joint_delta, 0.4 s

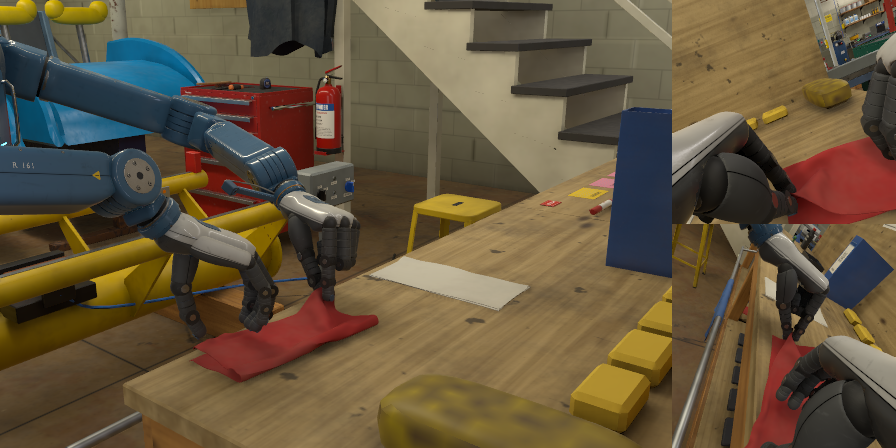R joints 64 81 -81 126 54 -43 36, 613 -365 901, 5 3 -100, 93 36 6, 56, tips 21 28 176, 30 105 178, 6 105 178, -18 106 173, -39 109 155. L joints 70 14 -87 82 51 -26 40, 782 -261 902, 6 -45 -89, -67 64 -37, 0, tips 18 -58 178, 24 -75 179, 9 -64 89, -15 -61 79, -31 -60 72. Torso joints 379. Camera 681 -1382 1345, 10 96 -28, 99 -11 -1

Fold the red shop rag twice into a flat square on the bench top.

R497499499499495503502501t500500500i500500500m499500500r499501500l500499500 Lt506475491i503522492m500500500r500500500l501500501
